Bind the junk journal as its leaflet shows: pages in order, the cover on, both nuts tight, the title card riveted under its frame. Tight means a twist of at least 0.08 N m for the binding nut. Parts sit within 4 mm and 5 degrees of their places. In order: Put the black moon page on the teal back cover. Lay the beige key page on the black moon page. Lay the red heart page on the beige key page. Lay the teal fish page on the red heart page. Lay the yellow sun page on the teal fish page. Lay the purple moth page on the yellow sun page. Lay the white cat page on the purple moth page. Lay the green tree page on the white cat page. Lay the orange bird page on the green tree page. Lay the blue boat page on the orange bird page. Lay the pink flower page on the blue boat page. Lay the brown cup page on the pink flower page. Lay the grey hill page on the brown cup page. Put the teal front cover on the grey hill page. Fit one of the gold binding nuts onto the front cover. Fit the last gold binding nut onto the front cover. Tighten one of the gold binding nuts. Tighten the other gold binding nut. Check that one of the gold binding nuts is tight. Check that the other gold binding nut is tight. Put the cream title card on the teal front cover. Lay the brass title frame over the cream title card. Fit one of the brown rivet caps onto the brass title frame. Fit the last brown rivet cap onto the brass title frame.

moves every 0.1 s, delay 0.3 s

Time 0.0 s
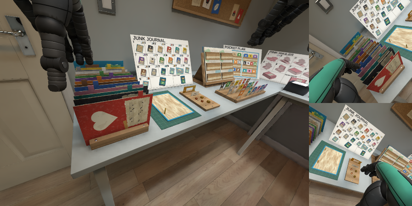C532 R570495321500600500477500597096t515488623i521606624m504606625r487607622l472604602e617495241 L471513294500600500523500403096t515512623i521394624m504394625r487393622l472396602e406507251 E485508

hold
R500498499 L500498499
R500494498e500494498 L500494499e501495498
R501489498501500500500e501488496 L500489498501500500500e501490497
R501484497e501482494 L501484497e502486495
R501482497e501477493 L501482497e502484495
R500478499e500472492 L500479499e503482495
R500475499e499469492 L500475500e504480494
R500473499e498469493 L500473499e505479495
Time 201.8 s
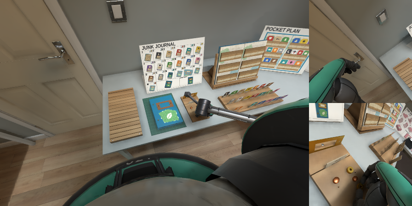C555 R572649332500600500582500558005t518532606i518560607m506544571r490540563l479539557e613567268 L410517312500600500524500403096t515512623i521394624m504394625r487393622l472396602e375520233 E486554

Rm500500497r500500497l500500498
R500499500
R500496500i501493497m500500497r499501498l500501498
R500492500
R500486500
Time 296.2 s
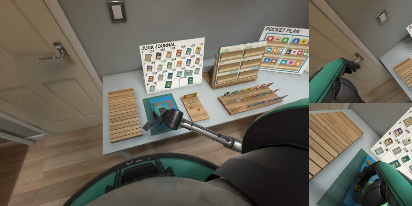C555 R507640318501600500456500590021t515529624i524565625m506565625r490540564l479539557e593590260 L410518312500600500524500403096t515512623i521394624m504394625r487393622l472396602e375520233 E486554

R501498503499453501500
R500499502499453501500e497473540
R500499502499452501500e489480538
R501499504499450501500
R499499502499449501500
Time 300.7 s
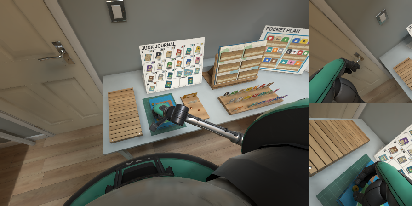C555 R507636319499600500448500585015t515532624i523562625m506562625r490541559l479540554e598586262 L410517312500600500524500403096t515512623i521394624m504394625r487393622l472396602e375520233 E486554

Rr500500502l500500502
Rr500500502l501500502
hold
Rt500499500r500500502
Rm501501500
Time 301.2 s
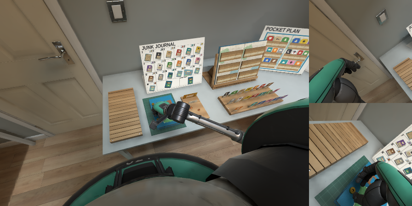C555 R507633319500600500448500585021t515529624i523565625m506565625r490540564l479539559e598586263 L410517312500600500524500403096t515512623i521394624m504394625r487393622l472396602e375520233 E486554

Ri500500501
R500501500
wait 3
Rt500498501i500504501m499498500
Rt500488502i499515502m499489491
Rt500474502i496528501m499481474
Rt500468499i496531498m500483461
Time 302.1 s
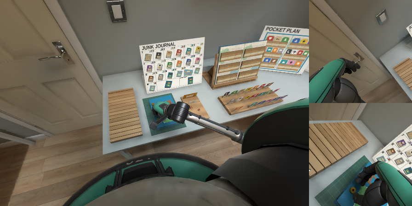C555 R507633319500600500448500585022t515528624i523565626m507565625r490540566l479539560e598586263 L410517312500600500524500403096t515512623i521394624m504394625r487393622l472396602e375520233 E486554

Rt500472497i494524496m501493465
Ri495512497m501498482
Rm500498493
Rm500499495
hold
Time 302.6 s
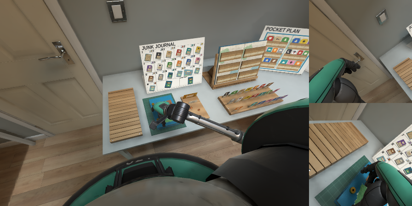C555 R507633319500600500448500585068t515491624i518603625m506545581r490540566l479539560e598586263 L410517312500600500524500403096t515512623i521394624m504394625r487393622l472396602e375520233 E486554

hold
hold
Rt500510502i500495501
Rt500516501i500489501
Rt500515499i500489500
Rt500510494i500493498
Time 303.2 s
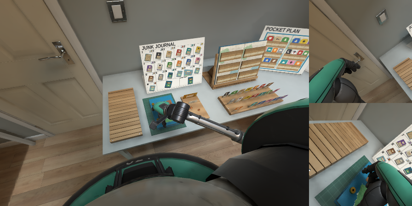C555 R507633319500600500448500585070t515488623i515603625m506544574r490540566l479539560e598586263 L410517312500600500524500403096t515512623i521394624m504394625r487393622l472396602e375520233 E486554

Rt500509488i500492490
Rt501510484i501488482
Rt501510488i501490485
Rt501512494i501491492
Ri501490498
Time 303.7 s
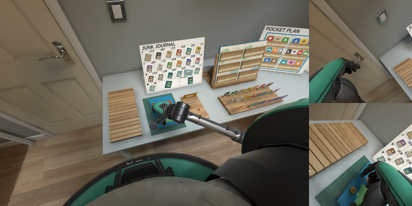C555 R507633319500600500448500585038t515511615i516584619m506544574r490540566l479539560e598586263 L410517312500600500524500403096t515512623i521394624m504394625r487393622l472396602e375520233 E486554

Rt500504500i500495500
Ri500495500
hold
Rt500501500
Rt501503499
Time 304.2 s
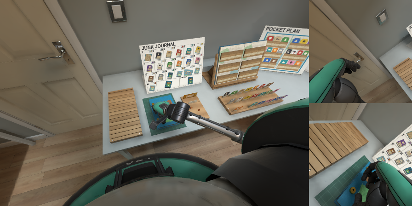C555 R507633319500600500448500585018t517524607i517570607m506544574r490540566l479539560e598586263 L410517312500600500524500403096t515512623i521394624m504394625r487393622l472396602e375520233 E486554

Rt500500499i500498499
Rt500504498i501494498m500500498r500501498l500500498
Rt500499500i500499500m500500501r500501500l500501500
Rt500504500i500498500m500500499r500500499l500500499
R500502500t500501501i499503501m500500501r500500501l500500501
R501507501500499499500i500502501
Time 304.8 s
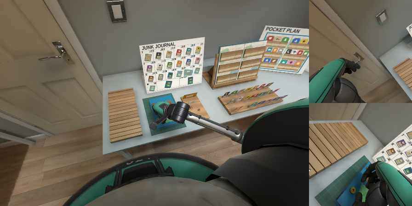C555 R507633319500600500448500585014t517526606i518565607m506544574r490540565l479539559e598586263 L410517312500600500524500403096t515512623i521394624m504394625r487393622l472396602e375520233 E486554

R500510501
R499509500500499500500
R500507500
R501506500
R500504500
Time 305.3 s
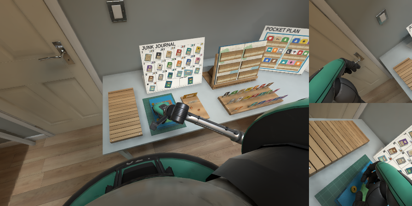C555 R507636319501600500447500585012t517528606i518566608m506543574r491540566l479539560e598586263 L410517312500600500524500403096t515512623i521394624m504394625r487393622l472396602e375520233 E486554

R500502500500499500500
hold
hold
hold
R500503500
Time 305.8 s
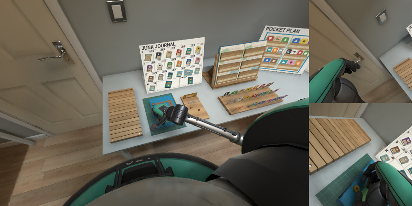C555 R507639319500600500446500584012t517528606i518566608m506543574r491540566l479539560e598587263 L410517312500600500524500403096t515512623i521394624m504394625r487393622l472396602e375520233 E486554

R500507500
R500510501
R501510501
R501508500
R500505500
hold
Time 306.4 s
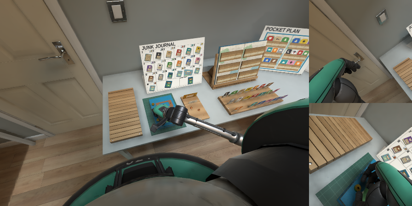C555 R507641319501600500446500584012t517528606i518566608m506543574r491540566l479539560e597587262 L410517312500600500524500403096t515512623i521394624m504394625r487393622l472396602e375520233 E486554

hold
Rt501503500i500497500
Rt500505500i500495500
Rt500504500i500495500
Rt500503500i500495500
Rt501497500i501495500
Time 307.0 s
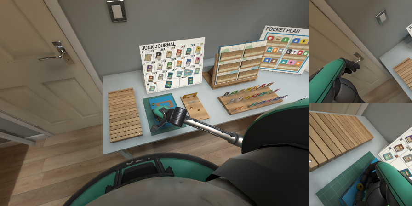C555 R507644319500600500446500584010t517529606i518565608m506543574r491540566l479539560e597587262 L410517312500600500524500403096t515512623i521394624m504394625r487393622l472396602e375520233 E486554

Ri501494500
Rt501505497i502493496m500500499r500500499l500500499
Rt501515493i502487491m500500497r500500497l500500497
Rt502520490i504483487l501500497
Rm500500497r499500497
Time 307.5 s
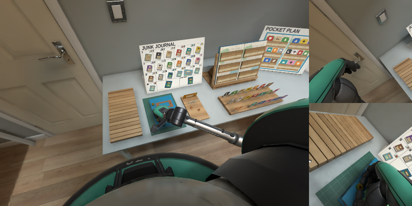C555 R507644320500600500446500584007t518530607i518559609m506543574r491540566l479539560e597587262 L410517312500600500524500403096t515512623i521394624m504394625r487393622l472396602e375520233 E486554

Rt502521489i505480486m500500497r499500497l501501498
Ri505479486m500500497l500500498
Rm500500497r500500497l500500498
Rt502520488i505479485m500500497l500500498
Rm500500497r500501497l500501498
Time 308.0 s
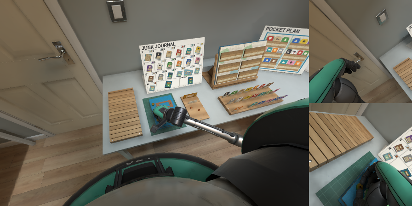C555 R507644320500600500446500584004t518532606i518559609m506543570r490540562l479539556e597587262 L410517312500600500524500403096t515512623i521394624m504394625r487393622l472396602e375520233 E486554

hold
R500502500m500501498r500501498l500501498
R500502500500501500500
R500502500500504500500
R500502500500507500500m500501499r500502499l500501499
R500502500500509500500
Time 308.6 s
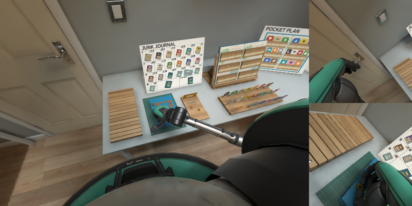C555 R507644320500600500446500584004t518532607i518559609m506544565r490541557l478541552e597587262 L410517312500600500524500403096t515512623i521394624m504394625r487393622l472396602e375520233 E486554

R501502500500510500500
R501501500500510500500
R501502500500510500500
R501502500500510500500
R501502500500510500500
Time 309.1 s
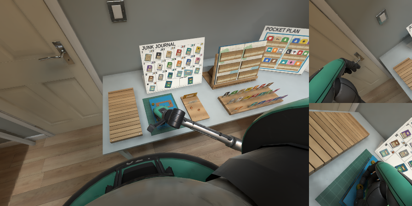C555 R507644320500600500456500590005t516533607i518559609m506545563r490543556l478542551e594590259 L410517312500600500524500403096t515512623i521394624m504394625r487393622l472396602e375520233 E486554

R501502500500507500500
R501502500500505500500
R501502500500504500500
R501502500500504500500
R501502500500504500500
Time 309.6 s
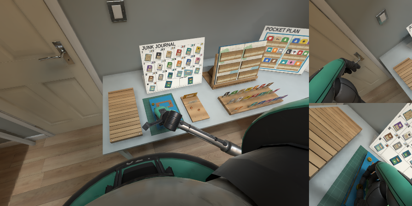C555 R507644319500600500471500596005t516533607i518559609m506545563r490543556l478542551e590593256 L410517312500600500524500403096t515512623i521394624m504394625r487393622l472396602e375520233 E486554

R501502500500504500500
R501502500500504499500
R501502500500504499500
R501502500500504500500
R501502500500504500500
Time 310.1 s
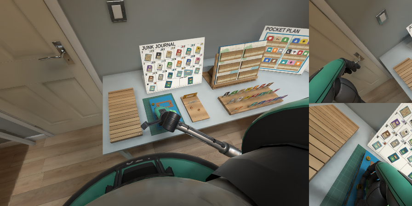C555 R507644319500600500477500597005t516533607i518559609m506545563r490543556l478542551e589594254 L410517312500600500524500403096t515512623i521394624m504394625r487393622l472396602e375520233 E486554

R501502500500504500500
R501503500500504500500
R501502500500506500500
R501502500500509500500
R500500500500499500500
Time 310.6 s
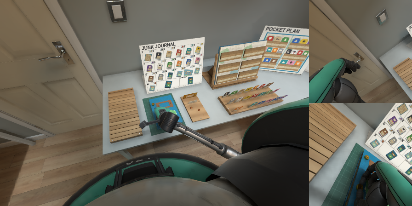C555 R507644319500600500483500599005t516533607i518559609m506545563r490543556l478542551e587595253 L410517312500600500524500403096t515512623i521394624m504394625r487393622l472396602e375520233 E486554

Rt506520488i505479486
hold
hold
hold
Rt504517491i504483489
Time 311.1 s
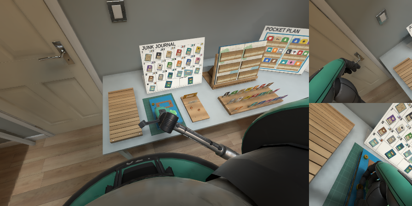C555 R507643319500600500485500599005t516533607i518559609m506545563r490543556l478542551e586596252 L410517312500600500524500403096t515512623i521394624m504394625r487393622l472396602e375520233 E486554

Rt501507497i501493497
Rt500499500i500501500
hold
Rt500497500i500502500
Rt500497500i499503500
Rt500494501i499506500m500500501r500500501l500500501
Rt500497500i499506499m500499505r500498504l501498504
Rt501499500m500500506r500499503l500499503
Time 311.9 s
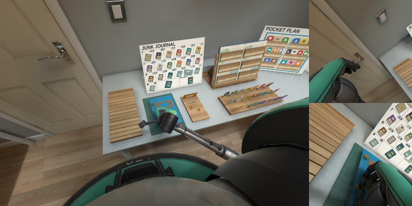C555 R507644319500600500485500599008t516530607i518561609m506545563r490543556l478542551e586596252 L410517312500600500524500403096t515512623i521394624m504394625r487393622l472396602e375520233 E486554

Rt501501499i500501499m500500506r500498506l501498505
R500499500m500499505l500500503
R500495500m500499504r500500504l500500503
R500490501m500499503r500500502l500500502
R497488511500496500500r500500502
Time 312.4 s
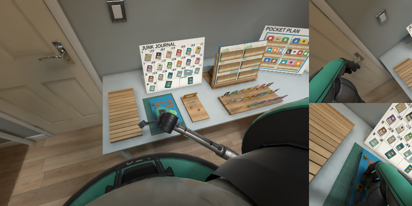C555 R507644319500600500485500599014t517527607i517567608m506545570r490541562l478540556e586596252 L410517312500600500524500403096t515512623i521394624m504394625r487393622l472396602e375520233 E486554

R494488522500490500500
R492492531500486500500r500500501l501500501
R490496535500484500500
R489498537500483500500
R489499537500483500500l500499501
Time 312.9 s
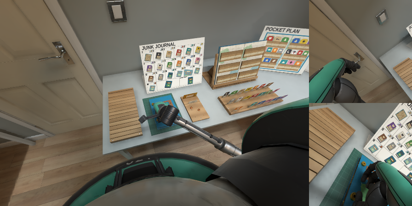C555 R506639326500600501476499597013t517527606i517567608m506543574r490540565l478540558e586595257 L410517312500600500524500403096t515512623i521394624m504394625r487393622l472396602e375520233 E486554

R491500531500487500500
R494502522500491501500
R497504512500494501500
R499505505
R500503502500499500500
